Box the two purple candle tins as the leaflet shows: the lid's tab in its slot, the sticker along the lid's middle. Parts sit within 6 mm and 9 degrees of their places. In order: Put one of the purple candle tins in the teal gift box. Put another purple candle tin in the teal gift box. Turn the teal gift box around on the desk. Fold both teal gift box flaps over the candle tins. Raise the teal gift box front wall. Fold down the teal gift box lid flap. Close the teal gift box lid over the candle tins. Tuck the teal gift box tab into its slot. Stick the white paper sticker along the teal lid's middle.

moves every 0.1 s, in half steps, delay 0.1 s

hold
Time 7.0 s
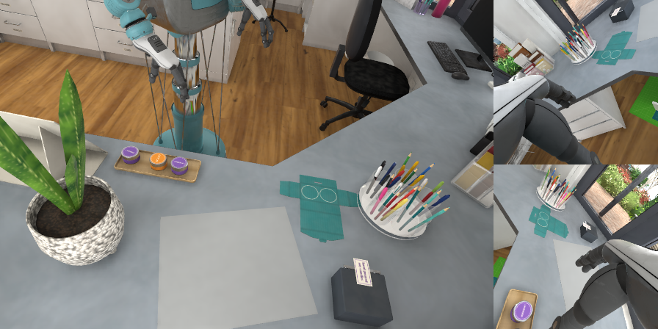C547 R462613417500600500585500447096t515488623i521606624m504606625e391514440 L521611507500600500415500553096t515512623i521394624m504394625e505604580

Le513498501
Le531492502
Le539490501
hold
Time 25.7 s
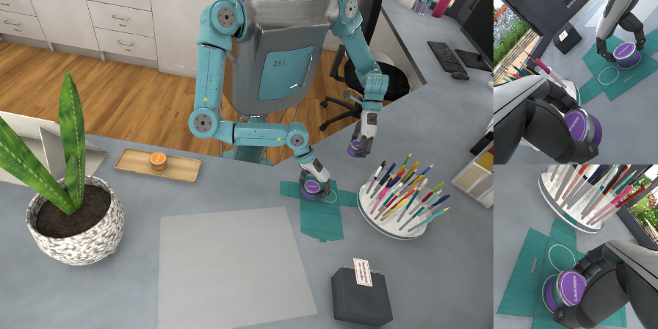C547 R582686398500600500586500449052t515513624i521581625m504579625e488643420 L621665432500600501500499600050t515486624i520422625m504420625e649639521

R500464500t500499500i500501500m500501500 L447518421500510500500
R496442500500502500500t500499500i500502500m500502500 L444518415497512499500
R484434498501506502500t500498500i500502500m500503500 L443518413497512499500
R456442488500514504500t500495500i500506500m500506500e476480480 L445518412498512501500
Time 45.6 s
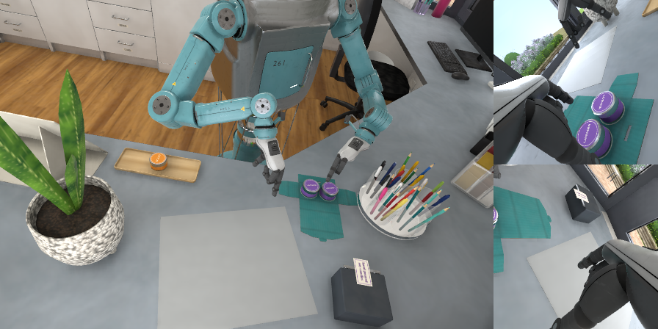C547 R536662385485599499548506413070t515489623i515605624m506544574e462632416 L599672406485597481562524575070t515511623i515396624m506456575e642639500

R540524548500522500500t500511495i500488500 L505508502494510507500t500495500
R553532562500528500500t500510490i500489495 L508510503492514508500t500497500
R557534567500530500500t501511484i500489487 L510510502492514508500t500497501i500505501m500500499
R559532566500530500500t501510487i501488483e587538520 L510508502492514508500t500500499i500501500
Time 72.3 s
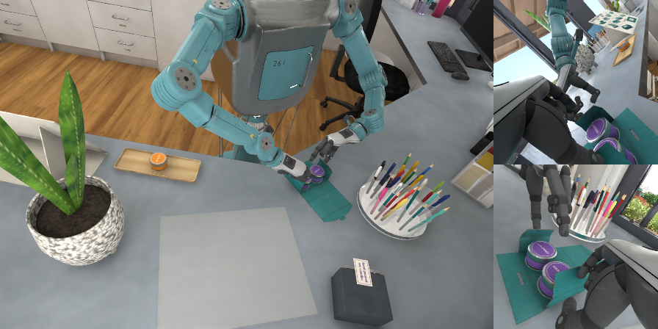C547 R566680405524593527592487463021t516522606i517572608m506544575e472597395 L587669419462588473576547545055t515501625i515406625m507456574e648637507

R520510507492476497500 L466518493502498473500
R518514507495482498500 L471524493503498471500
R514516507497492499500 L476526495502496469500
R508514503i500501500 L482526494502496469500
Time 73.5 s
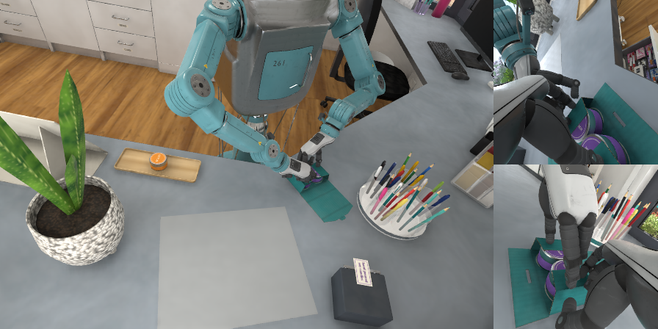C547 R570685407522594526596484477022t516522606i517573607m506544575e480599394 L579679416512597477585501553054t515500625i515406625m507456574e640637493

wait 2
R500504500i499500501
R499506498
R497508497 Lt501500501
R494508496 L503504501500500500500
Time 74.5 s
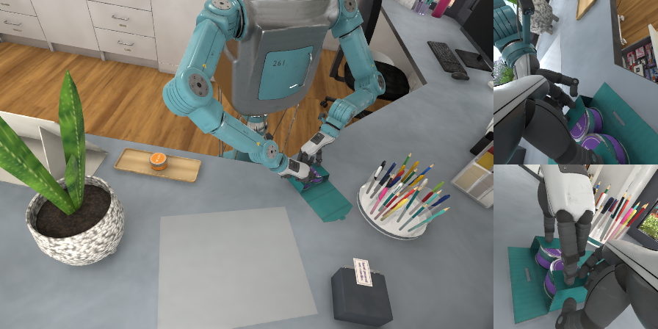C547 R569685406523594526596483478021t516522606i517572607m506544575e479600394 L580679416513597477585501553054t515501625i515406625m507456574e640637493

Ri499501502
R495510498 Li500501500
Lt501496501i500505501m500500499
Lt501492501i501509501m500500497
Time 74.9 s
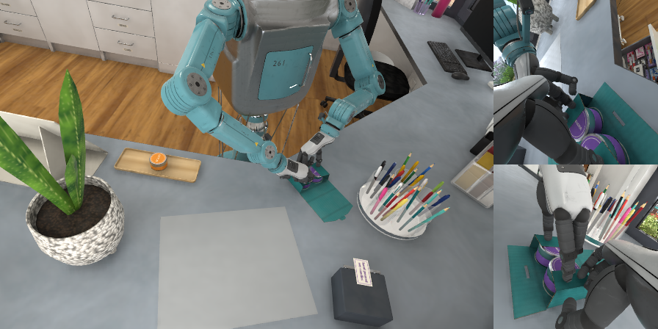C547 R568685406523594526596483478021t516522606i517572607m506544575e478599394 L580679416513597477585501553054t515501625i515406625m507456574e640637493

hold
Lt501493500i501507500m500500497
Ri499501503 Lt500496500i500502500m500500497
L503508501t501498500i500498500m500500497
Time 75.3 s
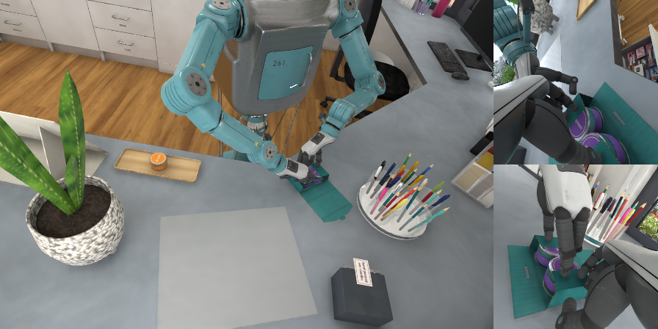C547 R568685406523594526596483478021t516522606i517572607m506544575e478599394 L580679416513597477585501553046t515496625i516414626m507456570e640637493

L505510502t501501500i500496500m500500497
L508510503t501502500i500496500
Ri499502502 L509510505i500496500m499500500
L509512505t501504500m500500502
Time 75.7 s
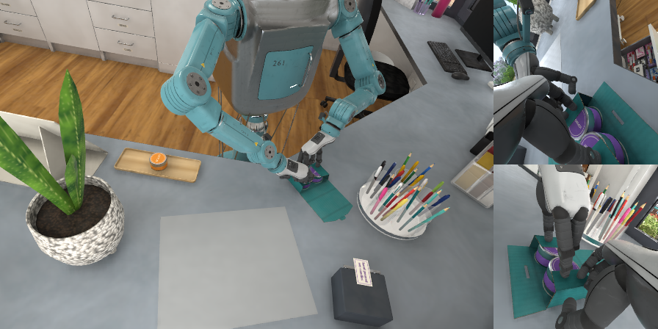C547 R568685406523594526596483478021t516522606i517572608m506544575e478599394 L580679417513596477585501553047t514495625i515410626m507456567e641637493

L508512503t502506499i500496499m500500506
Lt503507499m500500506
R501502497500500500500 L499500498500500500500t503506499
Lm500500502
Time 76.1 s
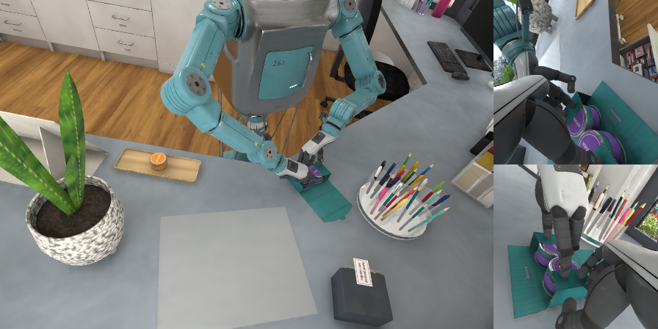C547 R568685406523594526596483478021t516522606i517572608m506544575e478599394 L581679417514596477585500553055t513501624i515406625m506456573e641637494

Lt503502500
L502502499
Ri499502501 Lt502500500
Lt501498500
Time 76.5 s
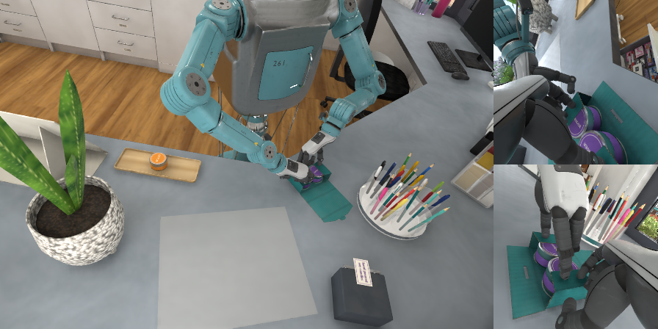C547 R568684405523594526596482478022t516522606i516573608m506544575e478599394 L581679417514596477585500553058t516504624i515405625m506456574e641637493

L503506501
L505510502501500502500t500498500
L505510502t500498501
Ri499501500 Lt501498501
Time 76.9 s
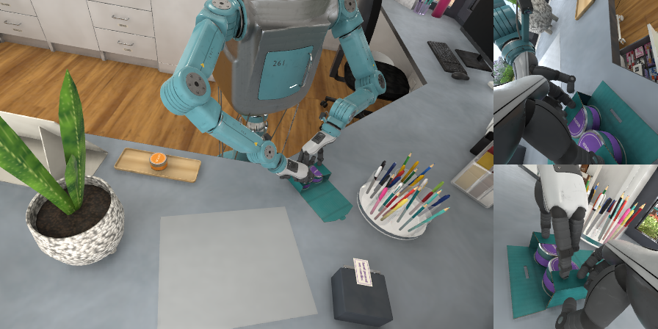C547 R568684405523594526596482478022t516522606i516573608m506544575e478599394 L581679417513597478585501553056t515502624i515405625m506456574e641637494

Lt501497501
Li500501500
R500502500 Lt501496501
R501502502 L502510499
R503502503 L499510498t501495501
L498510496
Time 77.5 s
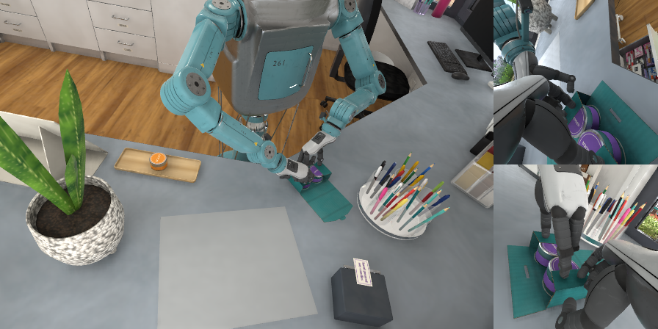C547 R568684405523594526596483478022t516522606i516573608m506544575e478599394 L581679417514597478585500553056t515503624i515406625m506456574e641637494

R505502502i500499500 L498510496i500500501
R504500500 L498510496t501494501
L499512498500500500500t501493500
hold
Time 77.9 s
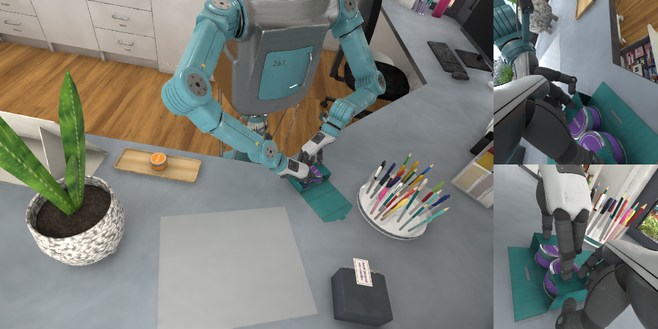C547 R569685406523594526596483478022t516522606i516573608m506544575e479599394 L580679417513597478585500553057t515503624i515406626m506456574e641637493

Li500501500
Lt501494501
L502512499502500499500
Lt501495501
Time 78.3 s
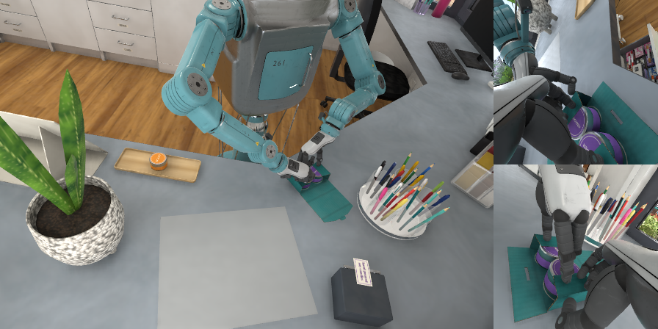C547 R569684406523594526596483478022t516521606i516573608m506544575e479599394 L580679417514597478585500553054t515500624i515405626m506456574e641637493

hold
Lt501497500
R501498497 Lt501498500i501502499
R501492497 L504512500
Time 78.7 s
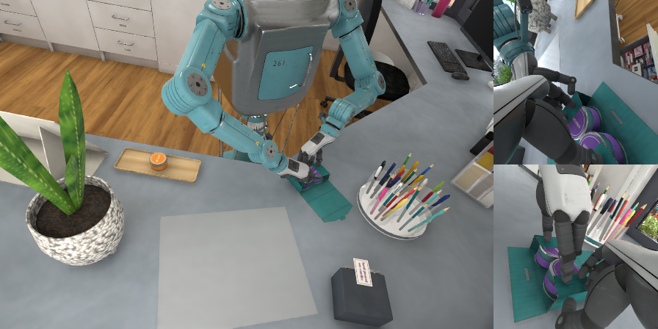C547 R569684406523594526596483478022t516521606i516573608m506544575e479599394 L580679417514597478585499553052t515498624i515405626m506456574e640637493

R503486497500496500500 L505514502t501499501
R503482488503484501500 L508512503
R504480479505470502500 L508514503i501502501
R502482475505462502500 L508514503t501501500
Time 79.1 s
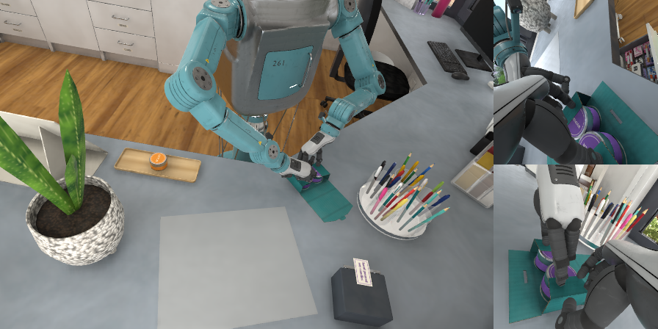C547 R569682405522594527597483482022t516521606i516573608m506544575e481595393 L580679417515597479585499553051t515498625i515406624m506456574e641637493

R501486476505458502500 Lt501502500i500501501
R501488482505456502500e554488499 Lt501503500
R504492490506454504500e546510502
R505496496506454504500e543524504 L504514500t501502500
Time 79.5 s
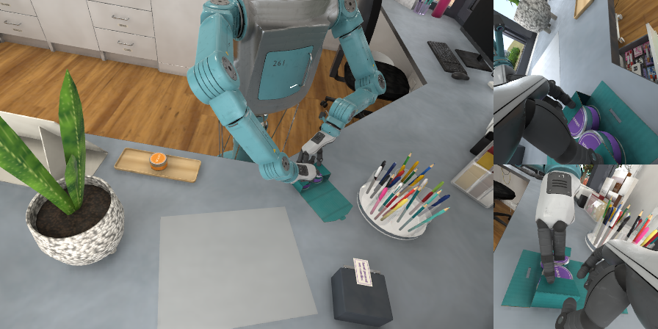C547 R569678401509593537597484516022t516522606i516573608m506544575e495586392 L581679417514597478585499553054t515500625i515405625m506456574e641637493

R504500500507458501500 Lt502501499i501502501
R503500503505468502500e528530505
R503500503503478501500
R501500502503488501500 Lt501499500
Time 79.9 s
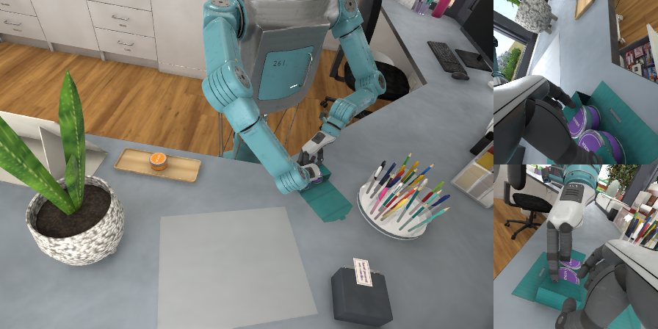C547 R570677401497591541590485541022t516522606i516573608m506544575e503592393 L581679417514597478585500553056t515502624i515405626m506456574e641637494

Lt501498500i501503500
R501502497500500500500
hold
Lt502497501
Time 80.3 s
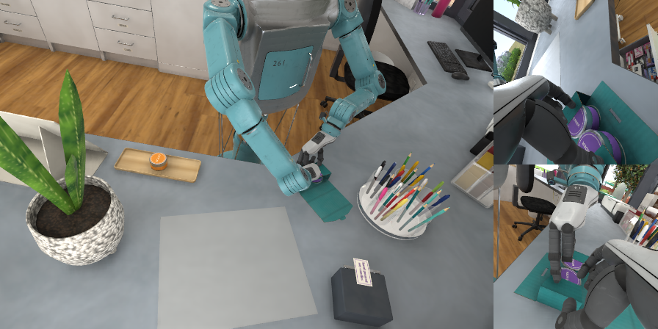C547 R569677401495591541588484544022t516522606i516573608m506544575e504593393 L581679417514597478585500553056t515502624i515405625m506456574e641637494

R500500500t500494501i500505500
Rt499489507i499511507
Rt499486513i499515515
Rt499485515i499514515
Rt501483511i500516509 Lt502496501
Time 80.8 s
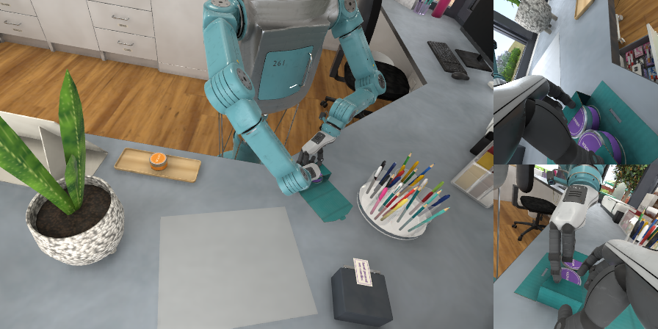C547 R569677401496591541588484544038t516511614i515584617m506544575e504593393 L581679417514597478585500553056t515502624i515405625m506456574e641637494

Rt500485505i500512503
Ri500507500
Li501504501
R500504500
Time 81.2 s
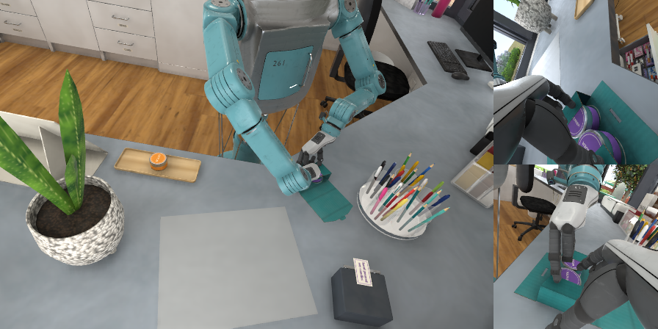C547 R569677401496591541588484544065t516492624i515601625m506544575e504593393 L581679417514597478585500553056t515502624i515405625m506456574e641637493

R501508502e494510501 Lt502495500
R501510502e492516501
R499512503e494516501
R499514503e494514502
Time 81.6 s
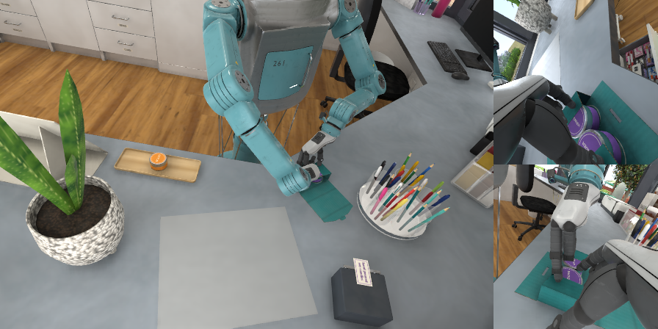C547 R569678402496591541588484544066t515491624i515600625m506544575e503595393 L581679417514597478585500553055t515501624i515405625m506456574e641637493

R499514503e494514502 Lt501496501
R499510503e496508502
Re498504501
hold
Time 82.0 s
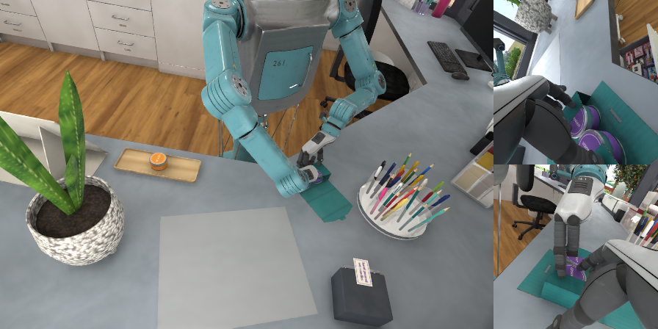C547 R569681402496591541589484544066t515491624i515600626m506544575e502598393 L581679417514597478585500553054t515500624i515406625m506456574e641637493

hold
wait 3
R501502497 Lt502497501
hold
hold
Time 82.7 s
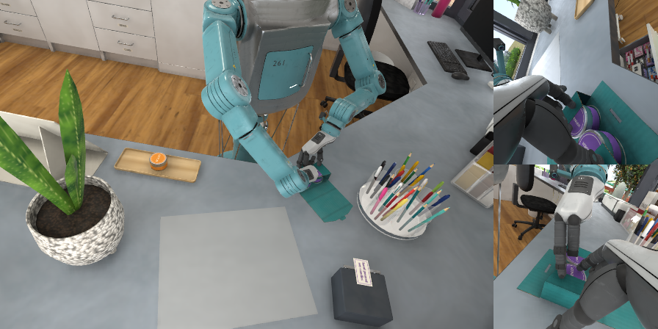C547 R569681402496591541588484544066t515491624i515600626m506544575e502598394 L581679417514597478585500553054t515500625i515406625m506456574e641637493

hold
R500502500
R501510502
R502518504
R501516502 Lt501497500
R500512500
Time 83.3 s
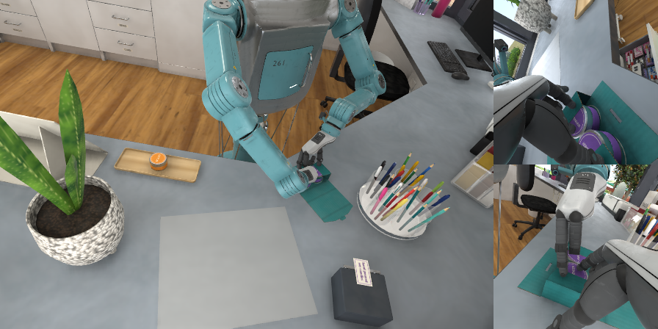C547 R569683403496591541588484544066t515491624i515600625m506544575e503600394 L581679417514597478585500553054t515500625i515406625m506456574e641637493

Ri500502499
R500510500499500503500 Li500504501
R498508501i499502499 Lt502498500
R496508500
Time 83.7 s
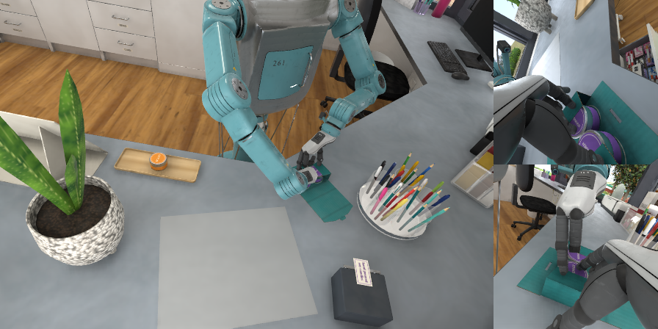C547 R569683403497591542588483544066t515491624i516601625m506544575e503600394 L581679417514597478585500553054t515501624i515406626m506456574e641637493

R495508498i498503499
R494510496 Li501503500
R492508497
R494508496
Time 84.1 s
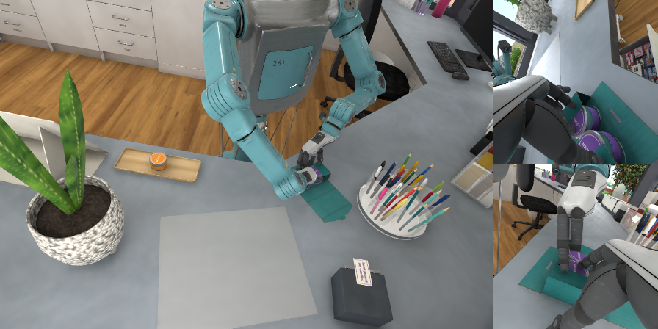C547 R568684402497591542588483544068t515491624i516605624m506544575e502600394 L581679417514597478585500553054t515501624i515406626m506456574e641637494

hold
Ri498496501
Ri498495501
Ri498494502
Ri498493502
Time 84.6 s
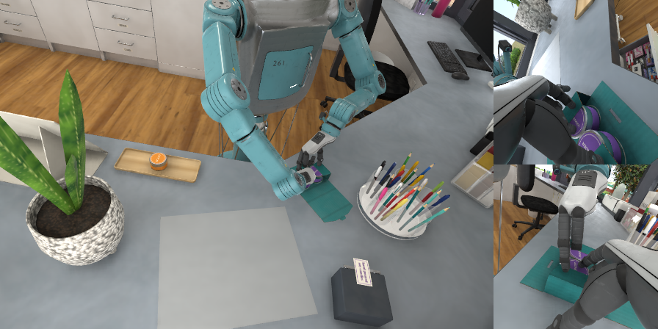C547 R568684402496591542588483544069t515492624i516606623m506544575e502601394 L581679417514597478585500553054t515501624i515406625m506456574e641637493

R497506497
R494508496i498492502
R493508494i498491502
R493508494i498490503
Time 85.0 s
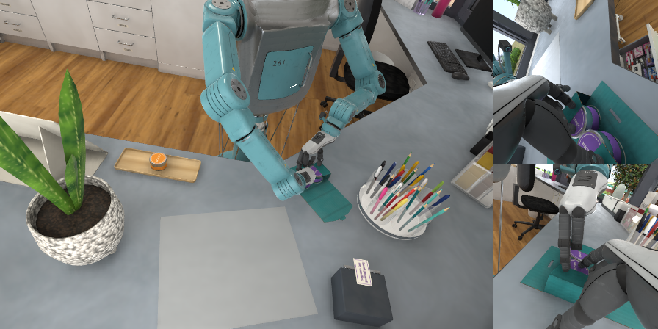C547 R568684402496591542588483544069t515492624i515606623m506544575e502601394 L581679417514597478585500553054t515501624i515406625m506456574e641637493

R493508494i498490503
R493508494i498489503 Lt503497501
R493510494
Ri499489503
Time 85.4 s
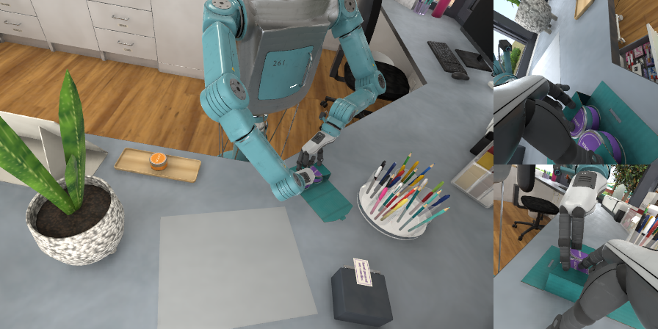C547 R567684401497591542588483544068t515492624i515604624m506544575e502601394 L581679417514597478585500553054t515500624i515406625m506456574e641637493

Lt503498501
Ri499488503
R501502497500500500500 Li502503501
R502500499499500503500i499488503
R506498499497500508500
R524488496496498517500e531490502 Lt502498500i501502500
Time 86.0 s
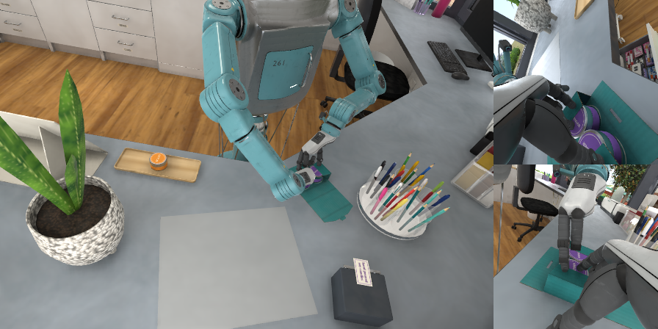C547 R568683402498591542588482544065t515492624i515599626m506544575e501601394 L581679417514597478585500553054t515500625i516406626m506456574e641637493

R543480488496494521500i499495501
R543488488498494516500i499499500
R531502496499498507500i501506499 Lt502498500
R515510500i501508498
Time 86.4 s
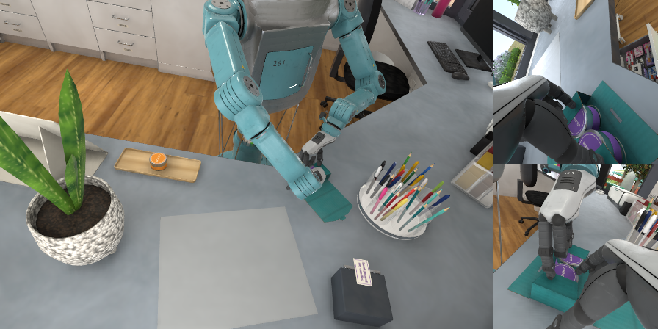C547 R574680400486591540588493547062t515491624i514593627m506544575e511599395 L581679417514597478585500553054t516500625i516406625m506456574e641637493

Ri501507498 Li500502501
hold
hold
R499506498i500501500
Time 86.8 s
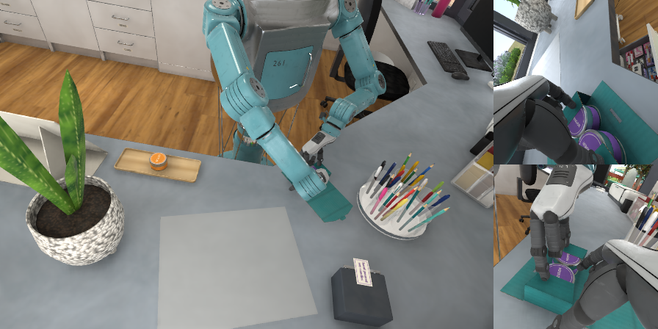C547 R576681400485591540588494547066t515491624i515600625m506544575e513601396 L581679417514597478585500553054t515501624i515406626m506456574e641637493

R498512501
R499516503
R498516501
R496512502 Li501501500
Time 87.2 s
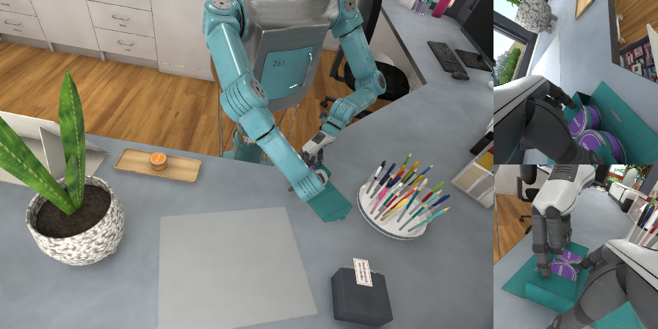C547 R576683400486591540588493547067t515491624i515602625m506544575e513602397 L581679417514597478585500553054t515501624i515406626m506456574e641637493

R494504502
R492502501 Lt502499500
R490502498
R491502493 Li500501500
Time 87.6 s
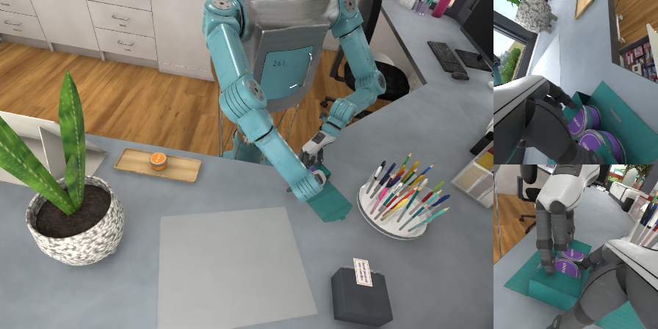C547 R574684401486591540588493547067t515491624i515602625m506544575e513602397 L581679417514597478585500553054t515501624i515406626m506456574e641637493

R491500493
hold
hold
L504512500500500500500
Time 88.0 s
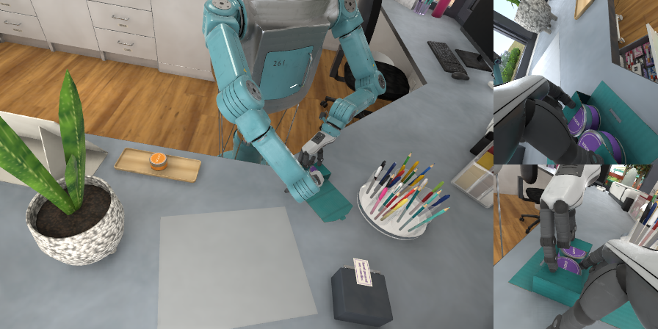C547 R573684400486591540588493547067t515491624i515603625m506544575e511602396 L581679417514597478585500553055t515501624i515405625m506456574e641637493

Lt502498501i501503500
Ri501498501
R497500499
R497502497
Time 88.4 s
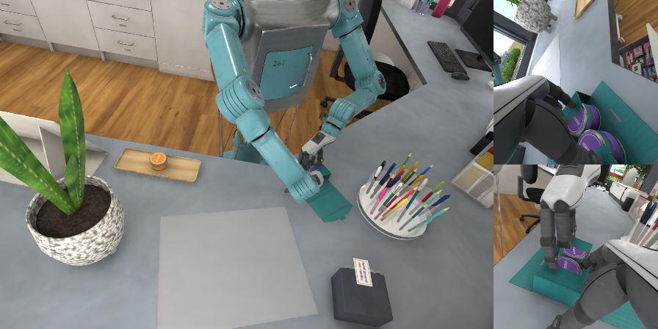C547 R573684400486591540588494547067t515491624i515603625m506544575e511602396 L581679417514596478585500553055t515501624i515406625m506456574e641637493

R497502497
Li500502501
R506500504 Lt501498500
R512502508
